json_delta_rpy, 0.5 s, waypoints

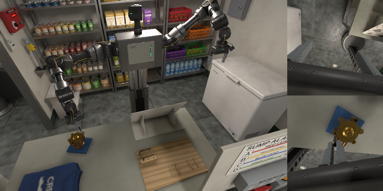R 459 -550 201, 0 0 -100, 32 -95 0, 9. L 371 518 482, 0 0 -100, 0 -100 0, 110. Base. Camera 1245 -259 1023, -76 18 -63, 26 97 -4

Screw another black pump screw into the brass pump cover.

{"right": {"position": {"x": 1.3, "y": -0.6, "z": -23.3}, "grip": 0.00}, "left": {"position": {"x": -0.1, "y": 0.3, "z": -0.1}}}
